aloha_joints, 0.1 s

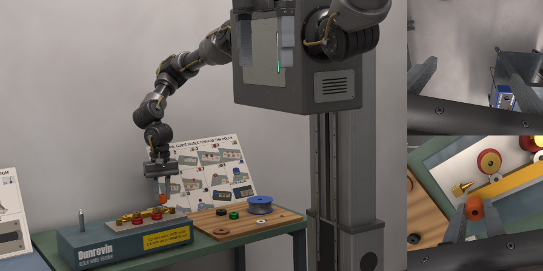R joints 30 75 -72 117 -57 -30 -141, 269 -456 915, 0 0 -100, 99 -14 0, 25. L joints -13 136 17 108 -72 42 127, 411 481 1386, 0 0 -100, 0 100 0, 110. Torso joints 935. Base. Camera 849 1226 1417, -40 -90 -17, -91 41 -5
[-0.223, 2.375, 0.291, 1.878, -1.258, 0.727, 2.214, 1.00, 0.521, 1.314, -1.262, 2.049, -0.996, -0.517, -2.461, 0.23, 0.935, 0.000, 0.000, 0.000]

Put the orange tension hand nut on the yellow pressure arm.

[-0.223, 2.375, 0.291, 1.879, -1.258, 0.727, 2.214, 1.00, 0.512, 1.310, -1.265, 2.033, -0.979, -0.516, -2.479, 0.00, 0.935, 0.000, 0.000, 0.000]
